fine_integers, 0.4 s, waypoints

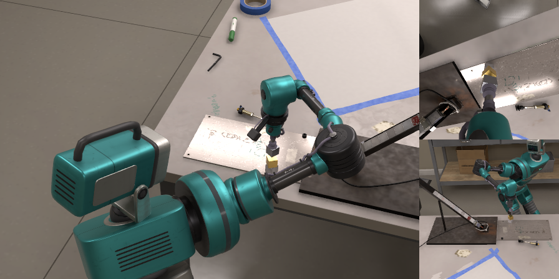R 281 -467 95, 0 0 -100, 77 64 0, 0. Camera -880 264 1333, 68 -32 -66, -44 -90 -2
28146,-46736,9544,-13268,-28476,-18,0

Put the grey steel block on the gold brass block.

28204,-46718,7869,-13273,-28475,-16,0
